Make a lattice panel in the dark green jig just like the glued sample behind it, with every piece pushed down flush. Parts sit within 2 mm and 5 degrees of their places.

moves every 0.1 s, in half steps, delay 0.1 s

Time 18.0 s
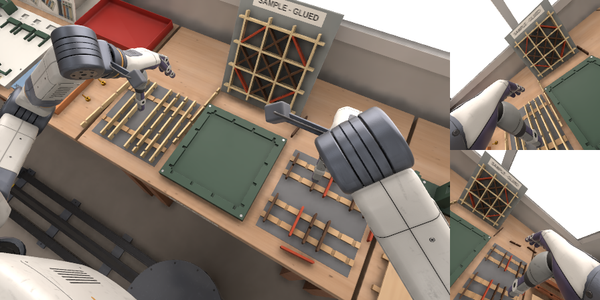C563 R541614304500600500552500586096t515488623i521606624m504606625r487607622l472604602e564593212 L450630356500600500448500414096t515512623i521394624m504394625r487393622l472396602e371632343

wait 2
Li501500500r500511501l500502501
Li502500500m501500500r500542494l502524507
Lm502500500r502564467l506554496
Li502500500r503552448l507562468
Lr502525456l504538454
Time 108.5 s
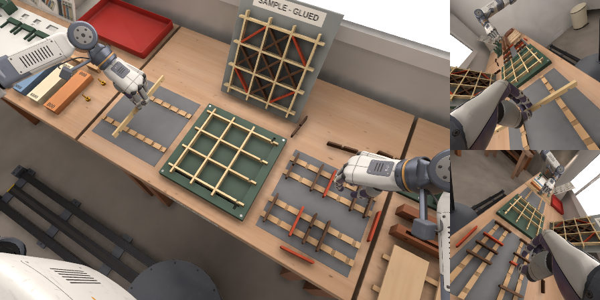C563 R561652297500600500414500551007t515531624i516562625m506544574r490540566l479539559e565614210 L428667370506600496414507551001t515462624i524447626m505446625r491459561l480462555e345614337

L601500444e543498521
L601498444e550494524
L601500444
L601500444502500500500
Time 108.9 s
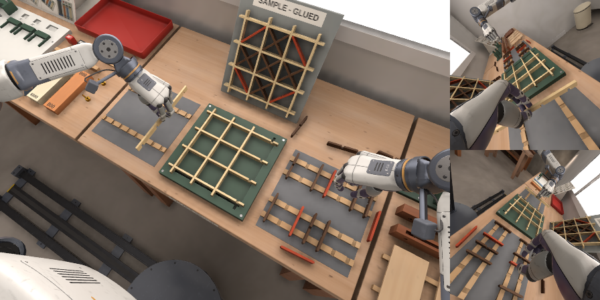C563 R561652297500600500414500551007t515531624i516562625m506544574r490540566l479539559e565614210 L448667359506600496414507551001t515462624i524447626m505446625r491459561l480462555e355614342

L601500444
L601500444e573492522
L601500444500498500500
L601500444
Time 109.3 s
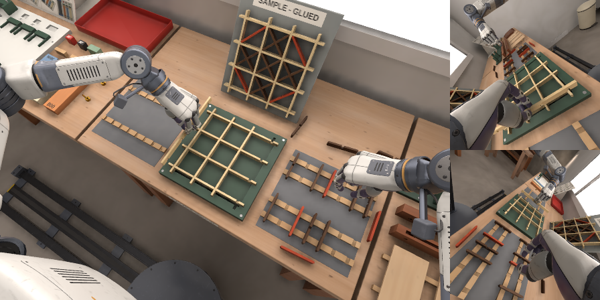C563 R561652297500600500414500551007t515531624i516562625m506544574r490540566l479539559e565614210 L467667347505600497414506551001t515462624i524447626m505446625r491459561l480462555e369613346

L601498444
L598500445
L600500445e592490503
L598500445
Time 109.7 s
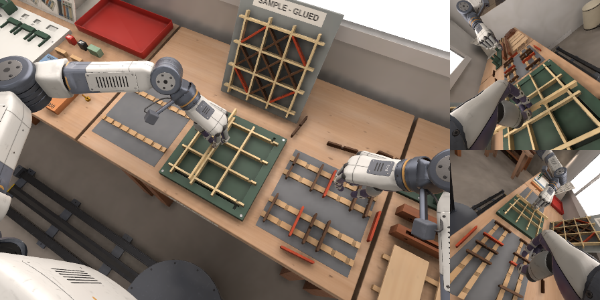C563 R561652297500600500414500551007t515531624i516562625m506544574r490540566l479539559e565614210 L487667336505600497414506550001t515462624i524447626m505446625r491459561l480462555e387613347

L594500447502500500500
L584504450
L571510459
L556518470
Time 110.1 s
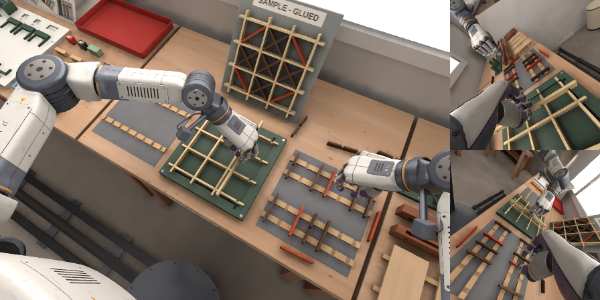C563 R561652297500600499414500551007t515531624i516562625m506544574r490540566l479539559e565614210 L505667325504600497414505550000t515462624i524447626m505446625r491459561l480462555e404612345

L536524481e537508491
L519526489e523508494
L506522494e510508497
L502514498
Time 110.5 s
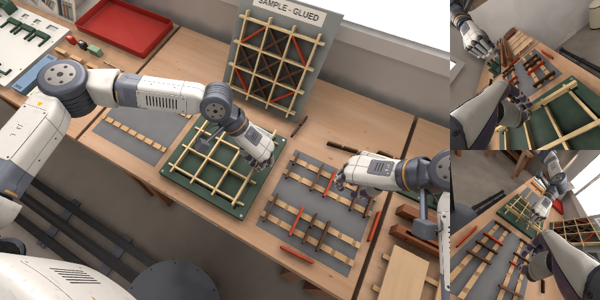C563 R561652297500600500414500551007t515531624i516562625m506544574r490540566l479539559e565613210 L511672322504600497414505550000t515462624i524447626m505446625r491459561l480462555e409614343

L500506502
hold
hold
hold
